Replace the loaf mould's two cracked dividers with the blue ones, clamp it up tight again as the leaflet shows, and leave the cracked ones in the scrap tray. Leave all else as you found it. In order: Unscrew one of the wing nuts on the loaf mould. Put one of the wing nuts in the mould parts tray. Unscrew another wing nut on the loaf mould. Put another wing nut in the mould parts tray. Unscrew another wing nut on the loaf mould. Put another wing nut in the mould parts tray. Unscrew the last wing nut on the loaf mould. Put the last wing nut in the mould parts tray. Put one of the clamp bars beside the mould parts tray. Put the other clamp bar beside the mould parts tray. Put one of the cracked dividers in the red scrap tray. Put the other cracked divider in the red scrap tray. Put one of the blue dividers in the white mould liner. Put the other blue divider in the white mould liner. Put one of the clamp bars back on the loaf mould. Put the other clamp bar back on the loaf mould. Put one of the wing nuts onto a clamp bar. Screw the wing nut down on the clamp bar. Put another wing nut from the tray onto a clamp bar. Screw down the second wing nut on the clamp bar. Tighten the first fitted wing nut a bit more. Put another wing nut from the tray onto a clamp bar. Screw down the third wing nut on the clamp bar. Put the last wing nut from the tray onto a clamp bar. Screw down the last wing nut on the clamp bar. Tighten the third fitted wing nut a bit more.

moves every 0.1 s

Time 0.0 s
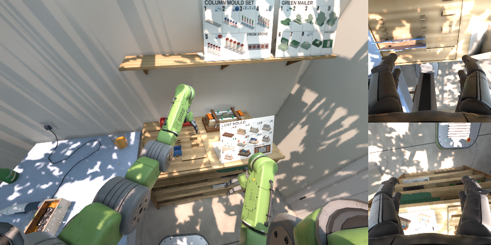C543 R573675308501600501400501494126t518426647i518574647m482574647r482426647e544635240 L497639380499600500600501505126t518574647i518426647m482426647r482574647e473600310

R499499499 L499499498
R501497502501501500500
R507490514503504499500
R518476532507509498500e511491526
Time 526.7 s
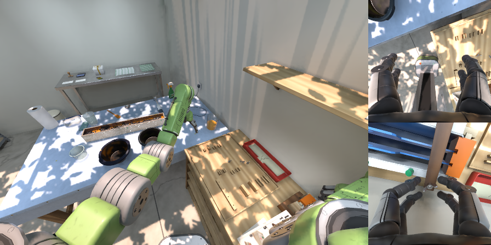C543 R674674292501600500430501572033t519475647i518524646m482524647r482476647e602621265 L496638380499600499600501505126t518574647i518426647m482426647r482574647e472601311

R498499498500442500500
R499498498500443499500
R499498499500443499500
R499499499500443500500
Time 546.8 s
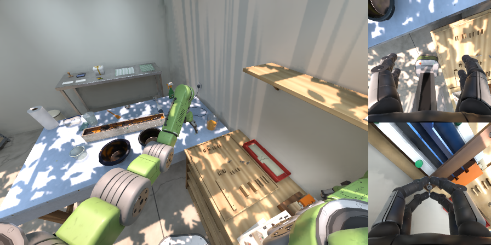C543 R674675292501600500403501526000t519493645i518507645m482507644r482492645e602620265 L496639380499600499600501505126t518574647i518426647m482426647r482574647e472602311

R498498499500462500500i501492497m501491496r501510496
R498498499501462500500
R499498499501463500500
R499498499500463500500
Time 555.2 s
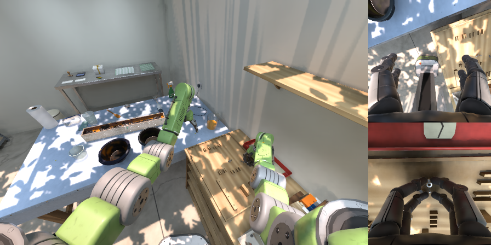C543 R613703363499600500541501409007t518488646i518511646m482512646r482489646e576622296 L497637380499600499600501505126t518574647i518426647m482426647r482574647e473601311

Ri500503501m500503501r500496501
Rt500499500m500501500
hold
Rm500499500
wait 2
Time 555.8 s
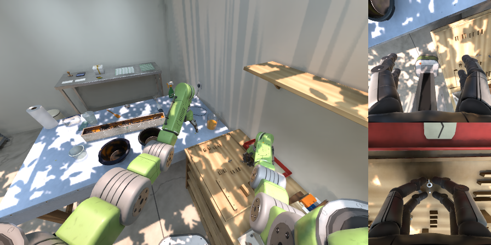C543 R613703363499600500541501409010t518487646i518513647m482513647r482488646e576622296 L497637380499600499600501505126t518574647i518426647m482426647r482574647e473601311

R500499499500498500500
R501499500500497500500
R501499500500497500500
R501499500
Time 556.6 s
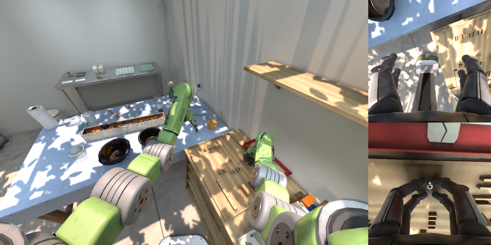C543 R614704363499600500546501411010t518487646i518513647m482512647r482487647e576621297 L497637380499600499600501505126t518574647i518426647m482426647r482574647e473601311

hold
Rt500505500i500495500m500494500r500505500
R499498498
Rt500505500i500495500m500494500r500506500
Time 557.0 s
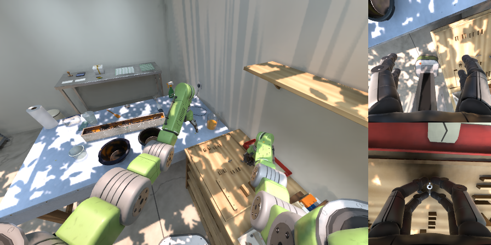C543 R614704363499600500546501411002t518491647i518509647m482509647r482491647e576621297 L497637380499600499600501505126t518574647i518426647m482426647r482574647e473601311

Rt500505500i500495500m500495499r500506500
R498498498t500501499i500497499m500495498r500504498
Rt500505497i500491496m500490495r500509495
Rt500508495i500486492m500484492r500514492
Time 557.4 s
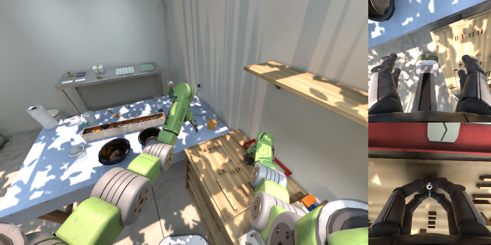C543 R614703363499600500546501411000t518492646i518507646m482507647r482492647e576621297 L497637380499600499600501505126t518574647i518426647m482426647r482574647e473601311

Rt500510495i500486493m500484492r500516492
Rt500507497i500489495m500487494r500513494
Rt500505498i500492497m500489495r500511495
hold
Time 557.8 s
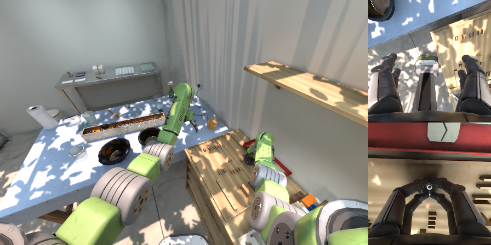C543 R614703363499600500546501411000t519493646i518507646m482507647r482492646e576621297 L497637380499600499600501505126t518574647i518426647m482426647r482574647e473601311

hold
R499497498
R499495498
R499492498
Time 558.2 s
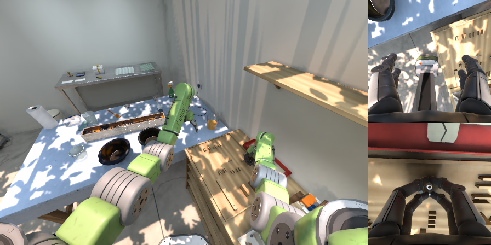C543 R614703363499600500546501411000t519493646i518507646m482507647r482492646e576621297 L497637380499600499600501505126t518574647i518426647m482426647r482574647e473601311

R499490499
R499489499
R499487498
R499482498
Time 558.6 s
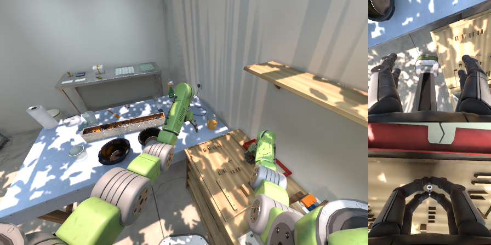C543 R614698363499600501545501411000t519493646i518507646m482507647r482492646e576621296 L497637380499600499600501505126t518574647i518426647m482426647r482574647e473601311

R499477499
R499470500
R498467498t500507497i500489495m500487494r500513494
R499467493500499501500t500508496i500488494m500485493r500514493
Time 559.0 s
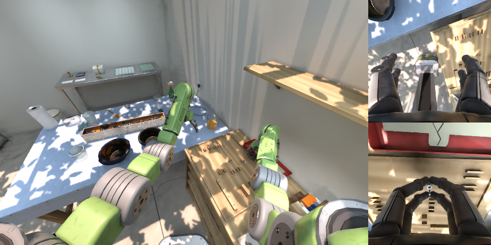C543 R614686363500600501546501411000t519493646i518506646m482507647r482492646e575620295 L497637380499600499600501505126t518574647i518426647m482426647r482574647e473601311

R501472486499498501500t500509496m500484492r500515493
R504476476i500488494
R505478467499499500500
R506480459500498500500
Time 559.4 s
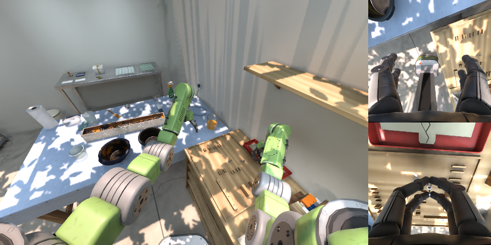C543 R615676353499600501548501412000t519494645i518506646m482507647r482492646e574621288 L497637380499600499600501505126t518574647i518426647m482426647r482574647e473601311

R508481454
R508484452499498501500
R508485452
R508488455498498500500
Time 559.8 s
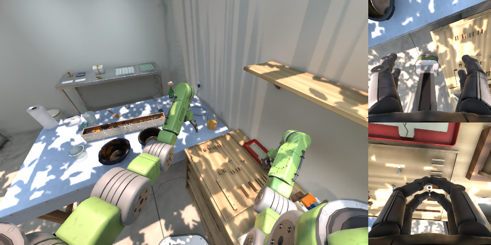C543 R619669334499600502550502413000t519494645i518506646m482507647r482492646e571623276 L497637380499600499600501505126t518574647i518426647m482426647r482574647e473601311

R509489459
R509490460499498500500
R509490460499498501500
R509491460
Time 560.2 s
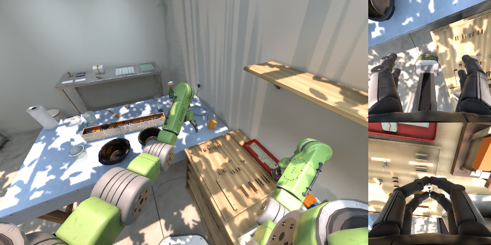C543 R623665318499600501552502415000t519494645i518506646m482507647r482492646e569622266 L497637380499600499600501505126t518574647i518426647m482426647r482574647e473601311

R509491460499498500500
R509492459499498500500
R509494459499498500500e495490484
R510496459
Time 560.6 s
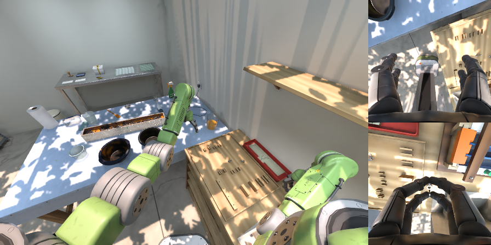C543 R627663301499600501554501416000t519494645i518506646m482507647r482492646e566620259 L497638380499600499600501506126t518574647i518426647m482426647r482574647e473601311

R511498460499499500500
R512501461499499500500t499504498i501493497m501489495r501511495
R512502461499498500500i501493497r501511495
R512505462t499505498m501488494r501512494
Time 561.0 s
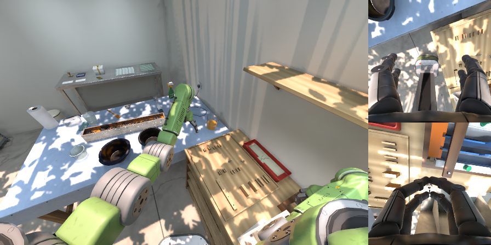C543 R633664285499600501556501417000t519493646i518506646m482507647r482492646e565619253 L497638380499600499600501505126t518574647i518426647m482426647r482574647e473601311

R512507464t499505498i501493497m501488495r501511495
R510509472
R506510480
R503507490
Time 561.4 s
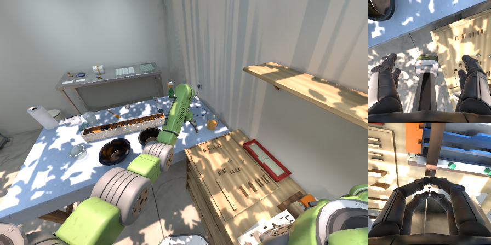C543 R637668275499600500556501417000t518493646i518506646m482507647r482492646e565620251 L496638380499600499600501505126t518574647i518426647m482426647r482574647e473601311

R500502496
hold
hold
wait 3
Re499492500
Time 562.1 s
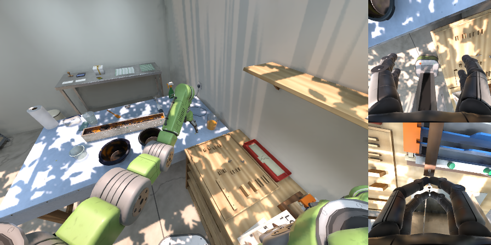C543 R637669275499600500556501417000t518493646i518506646m482507647r482492646e565621250 L496638380499600499600501505126t518574647i518426647m482426647r482574647e473601311

Re498485500 Le500501501
Re498483500
hold
hold
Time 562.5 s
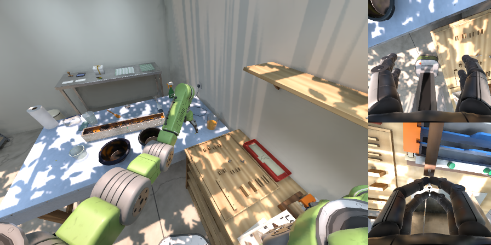C543 R637668275499600500556501417000t518493646i518506646m482507647r482492646e565615250 L497638380499600500600501505126t518574647i518426647m482426647r482574647e473601311

hold
hold
R504499501e506506502 Le501503502
R508500504
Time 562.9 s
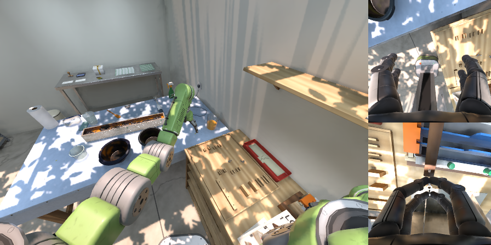C543 R638668275499600500556501417000t518493646i518506646m482507647r482492646e565615250 L497637380499600499600501505126t518574647i518426647m482426647r482574647e473601311

R511501507e514507506
R513500508
R511501506
R508500504
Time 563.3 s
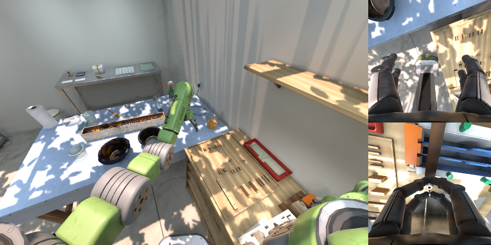C543 R643667279499600500556501417000t518493646i518506646m482507647r482492646e571615253 L496635380499600499600501505126t518574647i518426647m482426647r482574647e473600312

R503500501
hold
hold
hold
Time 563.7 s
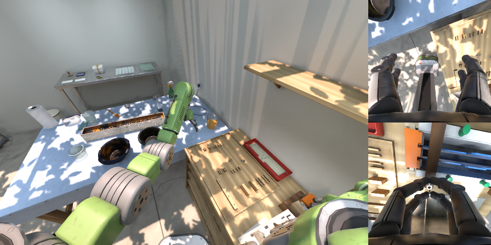C543 R644667279499600500556501417000t518493646i518506646m482507647r482492646e572615253 L496635380499600499600501505126t518574647i518426647m482426647r482574647e473600312

hold
hold
hold
R499500500t500505498i500494498m500488494
hold
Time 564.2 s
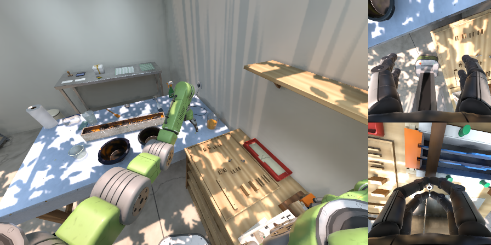C543 R644667279499600500556501417000t518493646i518506646m482507647r482492646e572615253 L496635380499600499600501505126t518574647i518426647m482426647r482574647e473600312

R499499499
hold
hold
hold
R499501499
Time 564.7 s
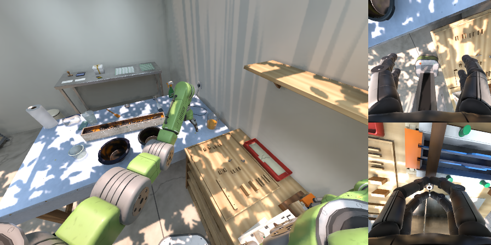C543 R644667279499600500556501417000t519493646i518506646m482507647r482492646e572615253 L496635380499600499600501505126t518574647i518426647m482426647r482574647e473600312

hold
R499501499
R499501499
R499502499
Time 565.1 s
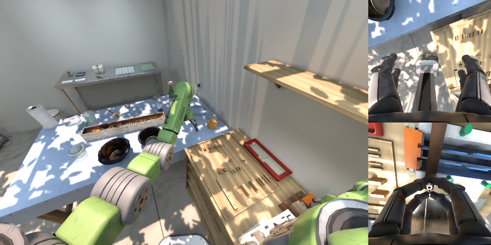C543 R644668279499600500556501417000t519493646i518506646m482507647r482492646e572615253 L496635380499600499600501505126t518574647i518426647m482426647r482574647e473600312

R499501499
R499501499
R499501499
R499502499
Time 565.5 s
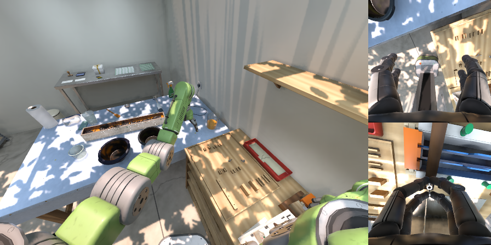C543 R644669280499600500556501417000t519493646i518506646m482507646r482492646e572616253 L496635380499600499600501505126t518574647i518426647m482426647r482574647e473600312

R499499499t500506497i501491496m501487494r501513494
hold
hold
hold
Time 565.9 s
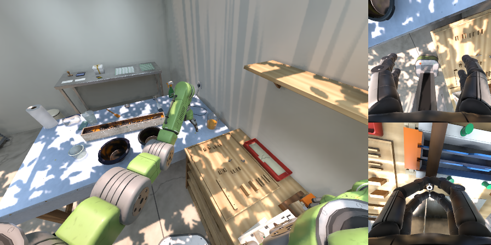C543 R644669280499600500556501417000t519494645i518506646m482507646r482492646e572616253 L496635380499600499600501505126t518574647i518426647m482426647r482574647e473600312

hold
hold
Rt499504498i501493497m501488494r501511495
Ri501493497r501511495
Ri501493497m501488495r501511495
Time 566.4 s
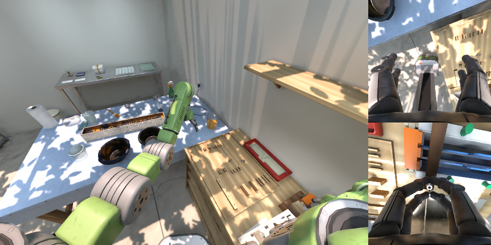C543 R644669280499600500556501417000t518493646i518506646m482507646r482492646e572616253 L496635380499600499600501505126t518574647i518426647m482426647r482574647e473600312

Ri501493497m501488495r501511495
hold
hold
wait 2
R498500498
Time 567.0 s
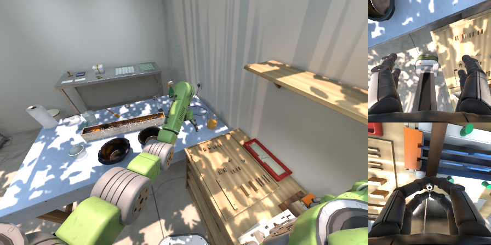C543 R644669280499600500556501417000t518493646i518506646m482507647r482492646e572616253 L496635380499600499600501505126t518574647i518426647m482426647r482574647e473600312

R498501498
hold
R499501499
hold
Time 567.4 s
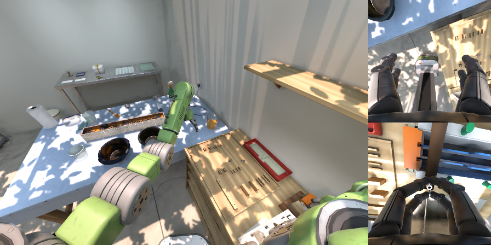C543 R644670279499600500556501417000t518493646i518506646m482507647r482492646e572616253 L496635380499600499600501505126t518574647i518426647m482426647r482574647e473600312

R499501499
hold
R499501499
R499501499i501495497m501488494
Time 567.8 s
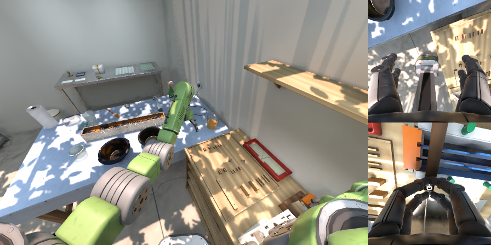C543 R644670279499600500556501417000t518494645i518505646m482507647r482492646e572616253 L496635380499600499600501505126t518574647i518426647m482426647r482574647e473600312

R499501499m501488494r501512495
R499499499i501494497r501512495
Rm501488495
hold
hold
Ri501495498
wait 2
R499499498e499493500
